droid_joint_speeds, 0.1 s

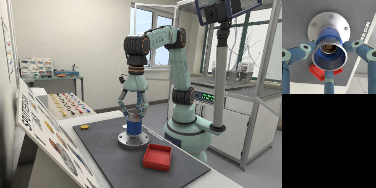R joints -20 11 84 -4 74 -135, 456 156 136, -1 0 -100, -91 41 0, 53, tips 0 -33 147, 30 18 147, -30 18 147. Torso joints 149. Base. Camera 811 653 351, -59 -77 -23, -80 60 5

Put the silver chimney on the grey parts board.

[0.00, 0.00, 0.00, 0.00, 0.00, 0.00, 0.74, 0.000, 0.064, -0.017, -0.077, -0.047, -0.027, 0.077, -0.047, -0.027, 0.000, 0.000, 0.000, 0.00]
